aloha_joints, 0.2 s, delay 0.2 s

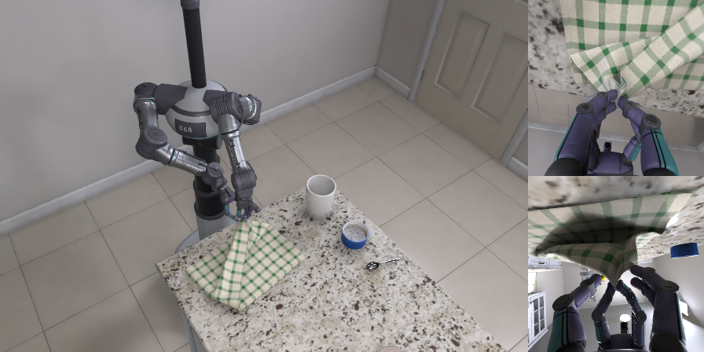R joints 92 -18 62 82 -163 -40 12, 336 227 998, 55 69 -47, -79 62 0, 30, tips 0 -21 96, 8 20 97, -8 20 97. L joints 134 -8 -21 101 32 -41 108, 349 242 1014, 0 0 -100, 79 -61 0, 0, tips 0 6 98, 8 -3 98, -8 -4 98. Torso joints 406. Camera 1253 469 2186, -68 -12 -73, -19 98 1
[2.346, -0.142, -0.370, 1.761, 0.552, -0.722, 1.881, 0.00, 0.000, 0.006, 0.098, 0.008, -0.003, 0.098, -0.008, -0.004, 0.098, 1.600, -0.307, 1.074, 1.425, -2.846, -0.694, 0.206, 0.36, 0.000, -0.021, 0.096, 0.008, 0.020, 0.097, -0.008, 0.020, 0.097, 0.406]

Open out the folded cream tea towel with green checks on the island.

[2.351, -0.144, -0.371, 1.761, 0.550, -0.728, 1.882, 0.00, 0.000, -0.010, 0.089, 0.008, 0.010, 0.092, -0.008, 0.007, 0.092, 1.511, -0.348, 1.109, 1.267, -2.821, -0.629, 0.089, 0.41, 0.000, -0.023, 0.097, 0.008, 0.022, 0.097, -0.008, 0.022, 0.097, 0.404]
